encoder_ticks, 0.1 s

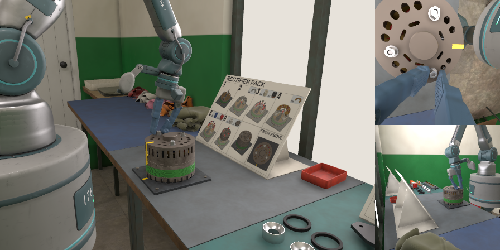R joints -36 30 123 11 41 -71, 324 252 134, -26 -4 -97, -95 -15 26, 17. Torso joints 255. Camera 328 -632 399, 10 96 -27, 99 -11 0
1635,2391,3450,2170,2509,1236,17,255

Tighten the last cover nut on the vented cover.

1622,2394,3443,2135,2519,1174,17,255
